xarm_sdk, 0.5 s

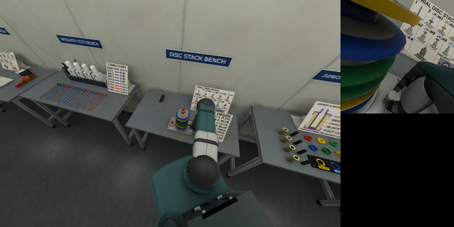R 531 -279 48, 16 14 -98, 66 -75 0, 9, tips 15 30 124, 16 63 125, 7 45 63. Base. Camera 10 147 1076, 58 -21 -79, -34 -94 0
arm.set_servo_cartesian([530.9, -278.6, 47.7, 179.8, -12.1, 41.3])
arm.set_gripper_position(79)
arm.move_thumb(15.3, 30.2, 123.8)
arm.move_index(15.5, 63.2, 124.6)
arm.move_middle(6.9, 45.1, 63.4)
base.move(0.0, 0.0, 0.0)

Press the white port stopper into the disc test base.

arm.set_servo_cartesian([530.7, -278.1, 37.6, 179.9, -12.1, 41.3])
arm.set_gripper_position(0)
arm.move_thumb(18.3, 61.2, 110.8)
arm.move_index(21.3, 34.0, 111.0)
arm.move_middle(6.9, 45.0, 62.5)
